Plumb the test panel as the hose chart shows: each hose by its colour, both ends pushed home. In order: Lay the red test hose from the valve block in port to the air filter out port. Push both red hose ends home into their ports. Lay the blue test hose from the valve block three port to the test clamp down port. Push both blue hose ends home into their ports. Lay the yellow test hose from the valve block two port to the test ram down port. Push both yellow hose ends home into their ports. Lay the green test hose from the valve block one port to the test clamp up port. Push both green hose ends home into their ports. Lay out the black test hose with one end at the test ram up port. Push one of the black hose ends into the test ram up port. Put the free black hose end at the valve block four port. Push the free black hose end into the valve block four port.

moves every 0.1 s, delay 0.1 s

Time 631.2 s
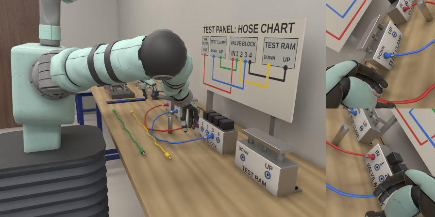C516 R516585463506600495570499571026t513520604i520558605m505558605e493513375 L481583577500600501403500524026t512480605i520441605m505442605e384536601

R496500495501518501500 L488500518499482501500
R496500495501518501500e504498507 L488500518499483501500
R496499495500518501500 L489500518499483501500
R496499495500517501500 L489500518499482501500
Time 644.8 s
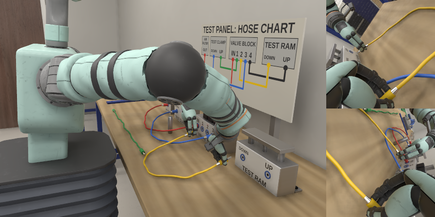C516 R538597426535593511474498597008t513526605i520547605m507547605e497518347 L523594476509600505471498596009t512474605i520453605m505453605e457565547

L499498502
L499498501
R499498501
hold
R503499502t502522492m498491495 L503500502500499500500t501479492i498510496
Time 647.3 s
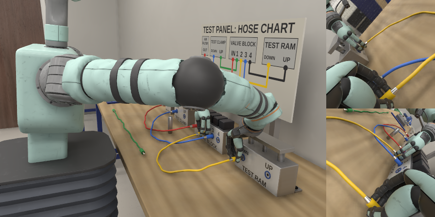C516 R548597430510600502477500597008t513526605i520547605m505547605e507525360 L535595480497600502469497595008t512474605i520453605m504453605e463561540

R503496501499500503500e504506506 L502496503
R503496500499500502500t500522492m500490494e502505504 L502497504
R503497500e502506503 L502498504i497511496m500510495
R502500501e502507503 L502500502
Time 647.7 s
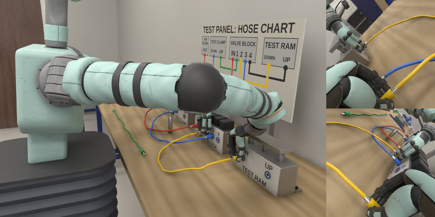C516 R548596430504600500476501597008t513526605i520547605m505547605e509527362 L535594480494600501469497595008t512474605i520453605m504452606e464560539

R502500502e501507502 L502500502
Re501505502 L502498502
hold
hold
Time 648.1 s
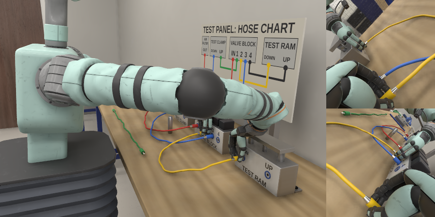C516 R549596430504600500476501597008t513527605i520547605m507547605e509529362 L536595480494600501469497595008t512473605i519452605m504452606e465560539

hold
R500498501t500511497i499495499m499495498 L499499502500500499500t500489497i499506498m500506497
R498498501500500499500t499500500i500499500m500499500 L497499501500500498500t499500500i500501500m500501500
R494499499501499496500t500499500i500501500m500501500 L493500500502501496500t500501500i500499500m500499500
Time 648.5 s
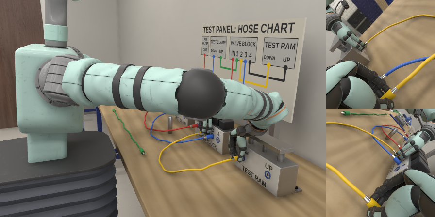C516 R549596430504600500476501597009t513526605i520548606m507548605e509529362 L536595480495600501469498595009t512474605i520452606m505452606e465560539

R490500496502499494500t500499500i500502500m500502500 L488501499503501493500t501501500i500498500m500498500
R487500495502499494500t501499500i500503500m500502500 L485500497503501492500t501501500i500497500m500498500
R487499496502498494500t501498500i500503500m500503500 L485499497502501493500t501503500i500497500m500498500
R492498498t500496499i500506499m500507499 L490499498501501496500t500505499i500493499m500493499
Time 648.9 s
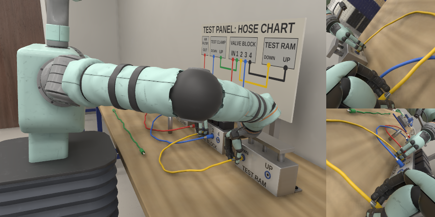C516 R546597429513599503475500597013t513524605i520550606m507550605e506528357 L532595480505600505470497595014t512476605i520450606m505449606e461563543

Rt500498499i500505500m499506500 Lt500502500i500495500
R499500500500500500500i500504500 Li500496500m501496500
Rt500501500 Lm501499500
hold
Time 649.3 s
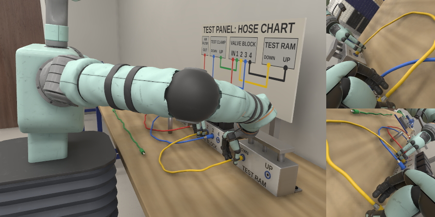C516 R545598428515599504474500597021t513522604i520555605m506556605e504528355 L531595479507600505471497596022t512479605i520444606m505443605e460564544

Lt500499500
hold
R499497501 L498499501
L498499501
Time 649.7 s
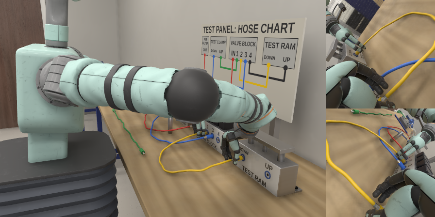C516 R545597428515599504474500597021t513522605i520556605m506556605e504528355 L531595479507600505471497596021t512478605i520444606m506444605e460564544

R498498501
hold
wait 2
Rt500506500i500495500m500495500 Lt500493500i500506500m500505500
R499499500 L499498501
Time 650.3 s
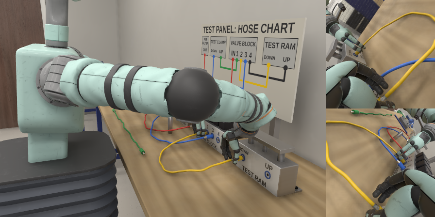C516 R545597428515599504474500597021t513522605i520556605m506556605e504528355 L530595479507600505471497596021t512478605i520444606m506444605e459564544

Ri500495500m500495500 Lt500493500i500506500m500505500
Rt500505500i500495500m500495500 Lt500494500i500506500m500505500
Rt500505500i500495500m500495500 Lt500494500i500506500m500505500
Rt500503500i500494500m500494500 Lt500499500i500506500m500501500
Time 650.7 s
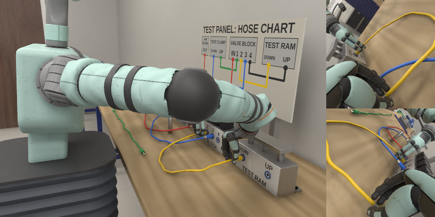C516 R545597428514599504474500597009t513528605i520550605m506551605e504528355 L531595479507600505471497596008t512471605i520451606m506449606e459564544

Rt500500499i500494500m499500500 Lt500499499i500507499
Ri500494499m499500499 Li500508498
Ri499493498 Lt500494498i500506498m500502499
Rt500506499i499496499m500496499 Lt501487496i498505498m499505498
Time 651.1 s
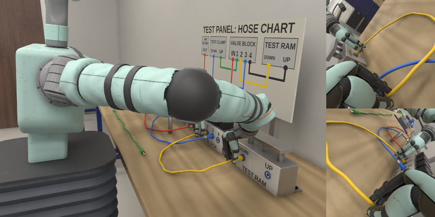C516 R545597428514599504474500597007t513527605i521544606m505550606e504528355 L531595479507600505471497596006t512472605i521456606m506450606e460564544

Rt501516496i497493498m500492497 Lt502480494i497507497m499508497
Rt502524491i496490495m499488495 Lt502479492i497508496m499508496
R500498500t503527488i496487494m499487493 L500498501t502479492
R502498501t503527488i496487494 L502498501i497509496m500508496
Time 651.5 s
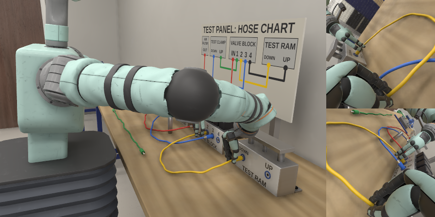C516 R545597428514599504474500597004t513528605i520543606m505547605e504528355 L530595479507600505471497596003t513470605i521456606m505451605e460564544

R504499502 L504498502
R507499503i493488495 L507499504t502478491i496511496m499510496
R510499504t501527488m498486493 L510499505t502476490i496512495m499511495
R513499506i493486494 L513500505t502474488i496514494m499512494
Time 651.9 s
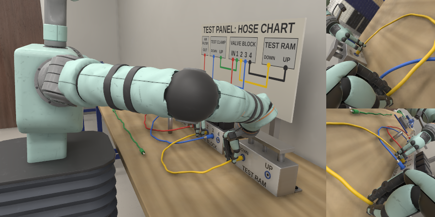C516 R546597428514599504474500597004t515529605i523543606m507548605e505529356 L531595479507600505471497596003t513469605i520455606m506451605e460563543

R514499506 L515500506t502474488
R514499506 L515499507t501474488
R514499505 L514498507
R514499504 L513498507
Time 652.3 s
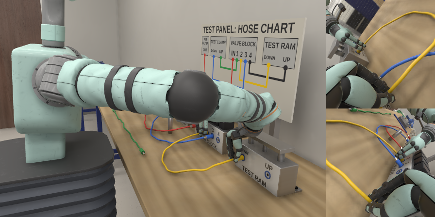C516 R548597429514599504474500596003t519530605i525544606m508548606e507530359 L534595480507600505471497596003t520468605i519454606m507451606e462562541

R513499504 L513499506
R512500504
R508500503 L508499504
R502500502 L502499502
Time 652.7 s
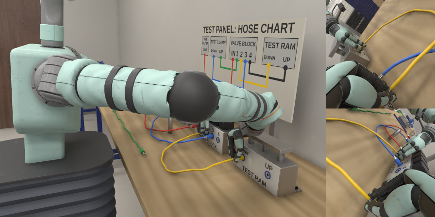C516 R549597430514599504473500596004t521530605i525545606m509548606e507531360 L535595481507600505472497596003t522468605i520453607m507450606e463562541

R498500500 L498499501
R495500499 L495499500
R494499499 L494498500
hold
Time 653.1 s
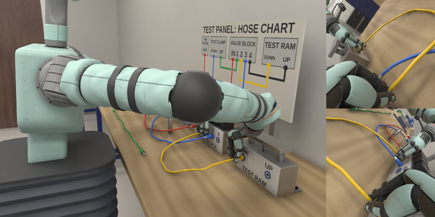C516 R548597429514599504474500597003t520530605i524544606m508548606e506529357 L535595480507600505471497596002t519467605i519454606m507451605e461563543

hold
R496498499t498527488 L495497499t498475488
R495498498t497519492i494492496m497491495 L494497499t497484493i499508496m498508496
R494498498t495503498i497505500m498503499 Lt496500498i501496499m499498499
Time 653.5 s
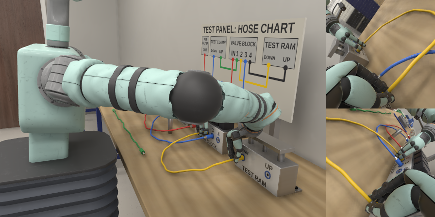C516 R548597429515599504474500597003t518530605i524543606m508547606e506529357 L534595480507600505471497596001t517467605i519455606m507451605e461563543

R494497499t495492500i498514500m499510500 L495496499t496512500i501487500m500492500
R495496500t497490500i500514500m499511500 L495495499t497514500i501486500m500491500
R496494500t498489500i499512499m499509500 L496493499t498514500m499492500
R496486500t499495500i499505500m499504500 L496485499t499506500i500496500m499497500
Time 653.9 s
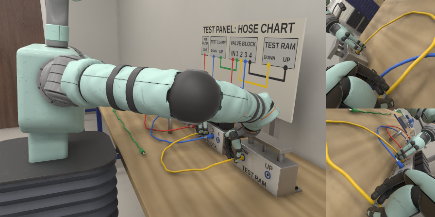C516 R546597429515599504474500597017t513525605i521554606m506555605e505529356 L532595480507600505471497596018t513475604i520445606m506444605e460563544

R494477499500501500500 L494477499500499500500t500501500
R485474496500506500500m500499500 L485475497499494500500e498494508
R476476493500511501500 L476477493499488500500
R475480492500515501500 L475480493499485501500
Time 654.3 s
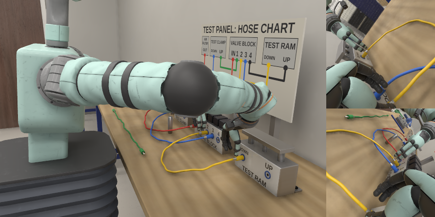C516 R543589428515599503478500598027t512519605i520559606m505559605e502524352 L529587479507600505467497594027t512481604i520441606m505441605e460560546

R480485494501516501500 L480485494498484501500
R489489498501516502500 L489489498498483501500
R495492501501516502500 L494492505499483501500
R496495505501516502500e497490500 L491495519499484501500
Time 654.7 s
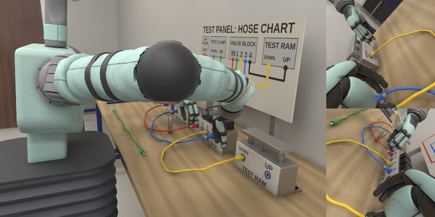C516 R535582425514599501502499600026t512519605i520559606m505559605e494517344 L521580477505600505444499583027t512480604i520441606m505441605e458557551

R494497509500516501500e500492502 L484496534499485501500
R490497511500515501500e501494503 L478497544499485500500
R489497512501514501500e502496503 L476498549499486500500
R490498512500514501500 L476499550499486501500
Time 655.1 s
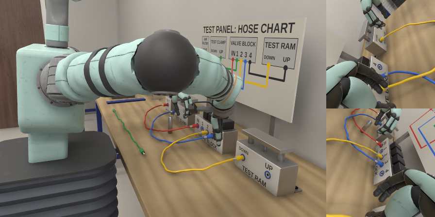C516 R533581428512599498527499596026t512519605i520559606m505559605e493513344 L516579492503600504426500567027t513480604i520441606m505441605e449556562

R491498511500514501500 L477500549499486502500
R491499511501514501500 L478500549500486502500e457493525
R491499511501514501500 L477499549500486501500
R491499511500514501500 L477499549499486501500
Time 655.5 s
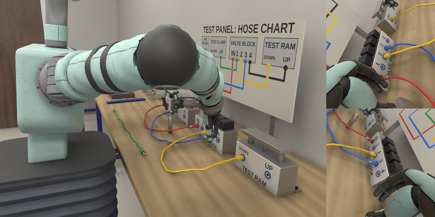C516 R529581433510599497547498588026t512519605i520559606m505559605e495512346 L505579515502600503413500549027t513480604i520441606m505441605e430553575

R491498511500514501500 L477499549499486501500
R491498511501514501500 L477499550500485501500
R490498511501514501500 L478499549500485501500e454479508
R491498511501514501500 L478499548500486501500e456477504
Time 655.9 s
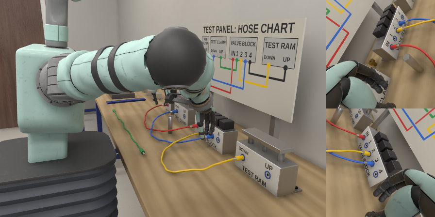C516 R526581439507600495565499576026t512519605i520559606m505559605e498513350 L495579538500600501404500528027t513480604i520441606m505441605e408545583

R492498511501515500500 L477499547500486501500e458470501
R491499511500515500500 L477499547499485501500e463467497
R491499511500514501500 L477499548499485501500
R492498510501514501500 L477499549500486501500e473459491
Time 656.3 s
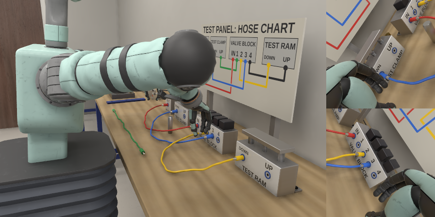C516 R522581444505600495580499560026t512519605i520559606m505559605e503514356 L485579560499600499400499506027t513480604i520441606m505441605e388532583

R492500509501514501500 L478500545500486501500e477482492
R493505507500515501500 L483504534500485501500
R495509505500515501500 L488509523500485501500
R498510502500512501500 L494510512500487500500
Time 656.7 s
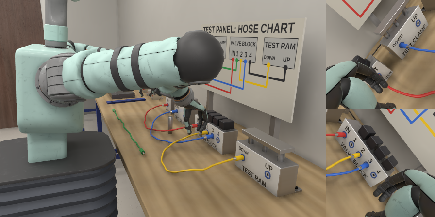C516 R519582449502600495591500540026t512519605i520559606m505559605e509514366 L476580580499600498401498484027t513480604i520441606m505441605e377523580

R499508499500508500500 L497508503500491500500
R499504498501504500500 L498503498500495500500
L498499498
R499499498
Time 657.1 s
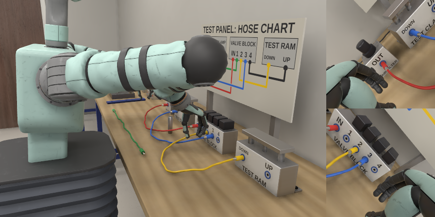C516 R518586450501600495596501528026t512519605i520559606m505559605e511516370 L474584584499600497405498470027t513480604i520441606m505441605e377524580

hold
hold
hold
R500499499 L500499498
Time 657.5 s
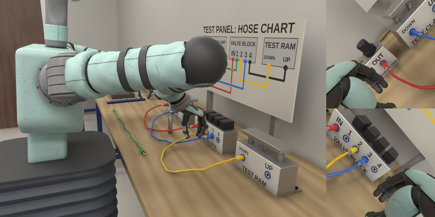C516 R518586449501600495596501528026t512519605i520559606m505559605e511516370 L474584584499600497405498469027t513480604i520441606m505441605e377524580

R501500498500501500500 L500499497
L499499498500500501500
R499499498
L499498499
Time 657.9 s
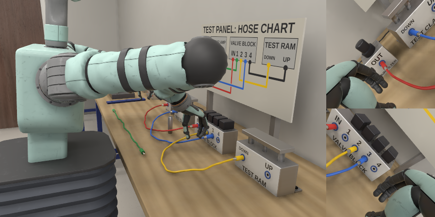C516 R519586449500600495596501527026t512519605i520559606m505559605e511516370 L474584583498600497405497470027t513480604i520441606m505441605e378524580

hold
B498501500
B491507500
B479515500
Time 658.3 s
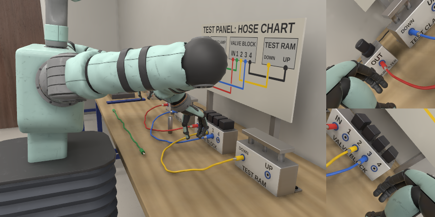C516 R518586449500600495596501527026t512519605i520559606m505559605e511516370 L474585583498600497405497470027t513480604i520441606m505441605e377523580

B467522499
B459528499
B455532500
B454532500
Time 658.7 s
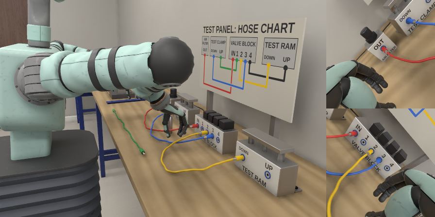C516 R499586454501600496596501527026t512519605i520559606m505559605e495516374 L455584588498600497405497470027t513480604i520441606m505441605e361523584

B458529499
B465524499
B475518500
B487509500
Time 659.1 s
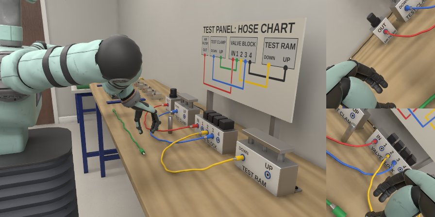C516 R479586460501600495596500527026t512519605i520559606m505559605e473516380 L434584594498600497405497470027t513480604i520441606m505441605e341523591

hold
hold
hold
hold
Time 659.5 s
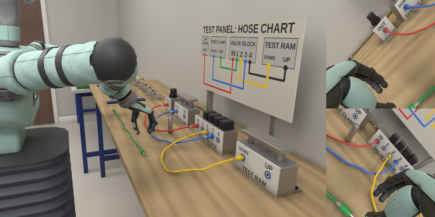C516 R478586460500600495596501527026t512519605i520559606m505559605e469516381 L433584594498600497405497470027t513480604i520441606m505441605e337523592

hold
hold
hold
hold
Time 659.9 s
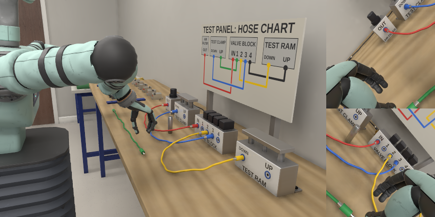C516 R477586460501600495596501527026t512519605i520559606m505559605e469516381 L432584595498600497405497470027t513480604i520441606m505441605e337524592

hold
R499501499 L499500499
R497509503 L497509499
R496519506500499500500 L496519499
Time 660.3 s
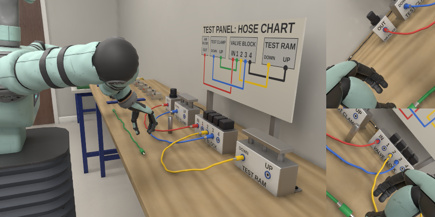C516 R477587460500600495596501527026t512519605i520559606m505559605e470517381 L433586595498600497405497470027t513480604i520441606m505441605e337524592

R497526508 L497527499
R498530508500499500500 L497530498
R498528504 L498527498
R498522500 L498521499
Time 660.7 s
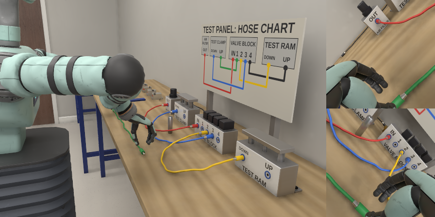C516 R476600464500600495596501528026t512519605i520559606m505558605e472525386 L432598594498600497405497470027t513480604i520441606m505441605e336533592

R498514498 L498514499
R499509498 L499509498
R499504499
L499501499
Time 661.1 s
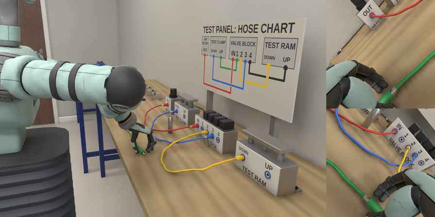C516 R476606464500600495596501528026t512519605i520559606m505558605e473531388 L432604594498600497405497470026t512480604i519442605m505441605e336541592

hold
Ri500500499 Li501500500
R500499500500499500500
R500500500
Rt501501500
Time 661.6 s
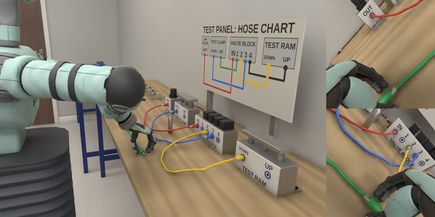C516 R476606464500600495596501529027t512519605i520558605m505558605e473532388 L432604594498600497405498470026t513480604i520442605m505441605e336541592

R499500499 Lt500499500
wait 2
Rt501504500i500499501m500497500 Lt500497500i500503500m500503500
Rt500506500i500497501m500495500 Lt500495500i500505500m500505500
Ri500496500m500495500
R500501499t500506500i500494500m500495500 Lt500495500i500506500m500505500
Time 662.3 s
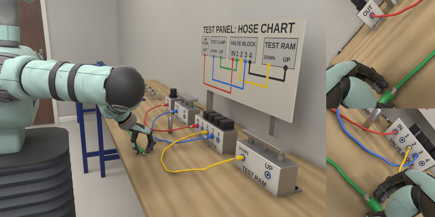C516 R476606464500600495596501529023t513521605i520558606m505556605e473532387 L432604594498600497405498470024t513479604i520443606m505444605e336541592

Rt500505500i500493500m500495500 Lt500495500i500506500m500505500
Rt500505500i500494500m500495500 Li500507500m500505500
Rt500506500i500493500m500495500 Lt500496500i499508499m500505500
Rt500503500i500493500m500499500 Lt500500499i499509499m500501500
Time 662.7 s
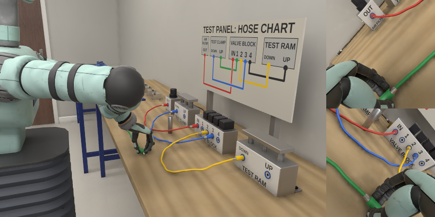C516 R476606464500600495596501529013t513525605i520552606m505550606e473532387 L432604594499600497405498470014t513474605i521446606m505449605e336541592

Rt500504499i500498499m500499499 Li499509499
Rt501511496i499496498m500496498 Lt500496499i499503499m500502499
Rt501519494i499494497m500493497 Lt501488498i499505498m500506498
Rt502522492i498492497m499492496 Lt502482495i498508497m499508497
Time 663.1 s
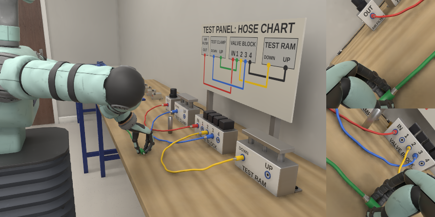C516 R476606464500600495596501529011t513525605i520549606m505549605e473531387 L432604594499600497405498470012t512475604i520451607m505450605e336541592

R500501500m499492496 L498501499t502481494i498510496m499509496
Ri498491496m499491496 Li498511496m499510496
hold
Lt501487496i499508497m500508497
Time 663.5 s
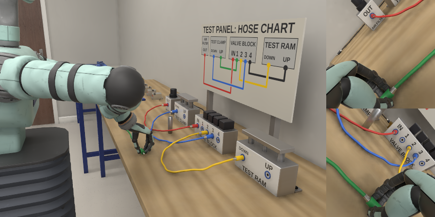C516 R476606464500600495596501529008t512527605i520549605m505549605e473532387 L432604594499600497405498470009t513472604i520451606m505451606e336541592

L498500499t500495499i499503499m500502499
L499499499t500501500i500499500m500499500
L500498500500499500500i500498500m499498500
L501498500500498500500t500501500i500497500m500498500
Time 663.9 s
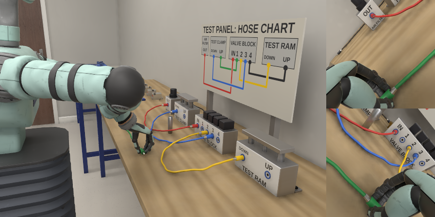C516 R476606464500600495596501529008t512527605i520549605m505549605e473532387 L432604594498600497405498470010t513473605i520450606m506450606e336541592

L501500499t500502500i500497500m500497500
L500501499t500505500i499493500m500494500
Lt500508500i500491500m500491500
L499502499t500510499i500491499m500491499
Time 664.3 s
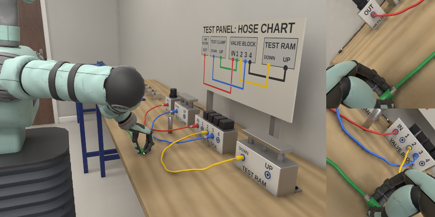C516 R476606464500600495596501529008t512527605i520549605m505549605e473532387 L432604594498600497405498468015t512475605i520447606m505447606e337542592

Lt500509499i500493499
Lm500496500
Lt500503501i500498501m500499501
Lt501494500i500501500m500501500
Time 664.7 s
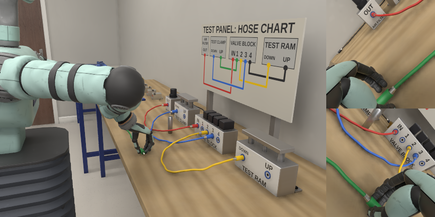C516 R476606464500600495596501529008t512527605i520549605m505549605e473532387 L432605594498600497405498468030t512482603i520440604m505440604e337542592

Lt501486498i500505500m500504499
L500501500t502481496i499507499m500507498
hold
Lt501489497i499507499m500506499
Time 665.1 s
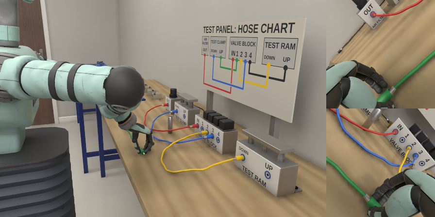C516 R476606464500600495596501529008t512527605i520549605m505549605e473532387 L432605594498600497405498468017t513472602i520443604m505443604e337542592

Lm500505499
Li500507499m500506499
Lt500493498
Li500507498m500506498
